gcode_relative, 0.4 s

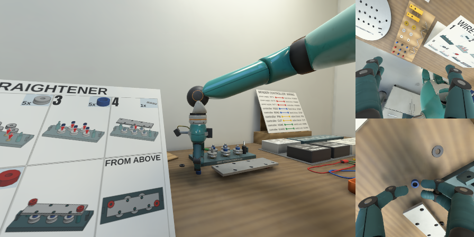R 426 -372 23, 0 -2 -100, 60 -80 1, 22, tips 0 -20 129, 12 19 130, -12 19 131. L 487 283 377, 0 0 -100, 0 -100 0, 126, tips 0 75 145, 12 -74 147, -12 -74 147. Base. Head -41 2. Camera 175 -60 201, 75 -66 -4, -66 -75 0

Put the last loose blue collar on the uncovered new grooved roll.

T1 G91 G1 X-0.6 Y0.0 Z-17.4 A0.0 B0.0 C0.0 S22.0
